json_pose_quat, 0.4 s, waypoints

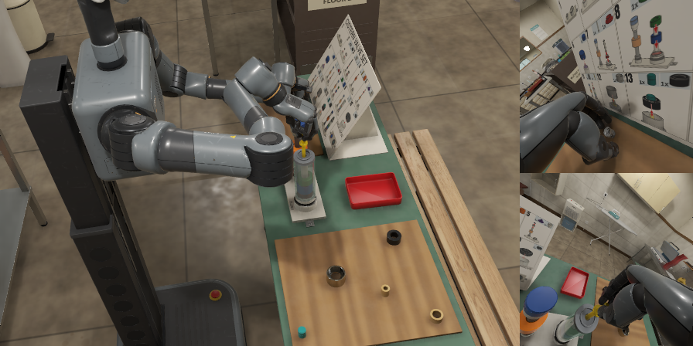R 480 -8 279, 3 0 -100, 93 -36 3, 0, tips 17 37 123, 24 54 124, 6 53 124, -14 43 56. L 551 437 18, 0 0 -100, -52 -86 0, 34, tips 17 -21 124, 26 -72 125, 6 -72 124, -13 -41 67. Base. Camera 283 -1166 1310, 4 71 -70, 99 -14 -8
{"right": {"position": [0.480, -0.008, 0.279], "rotation": [0.008, 0.825, 0.565, 0.011], "gripper": 0.000, "thumb": [0.017, 0.037, 0.123], "index": [0.024, 0.054, 0.124], "middle": [0.006, 0.053, 0.124], "ring": [-0.014, 0.043, 0.056]}, "left": {"position": [0.551, 0.437, 0.018], "rotation": [0.002, -0.964, 0.267, 0.000], "gripper": 0.034, "thumb": [0.017, -0.021, 0.124], "index": [0.026, -0.072, 0.125], "middle": [0.006, -0.072, 0.124], "ring": [-0.013, -0.041, 0.067]}, "base": [0.000, 0.000, 0.000]}

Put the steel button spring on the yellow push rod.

{"right": {"position": [0.479, -0.009, 0.246], "thumb": [0.018, 0.046, 0.120], "index": [0.024, 0.050, 0.123], "middle": [0.006, 0.048, 0.122], "ring": [-0.013, 0.043, 0.056]}, "left": {"gripper": 0.017, "thumb": [0.017, -0.030, 0.124], "index": [0.025, -0.063, 0.125], "middle": [0.006, -0.063, 0.124]}}
